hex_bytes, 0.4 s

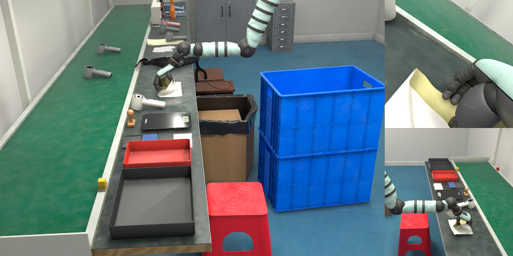R -177 777 2186, 0 100 -9, -100 0 -3, 39, tips 15 17 125, 23 70 125, 5 71 125, -12 65 121, -32 67 110. Base. Camera 792, -2 42 91, 100 4 0

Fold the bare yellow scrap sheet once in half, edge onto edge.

80481B7DAABA81F809A048038138018008008008008008008027F38088047EF800800800800
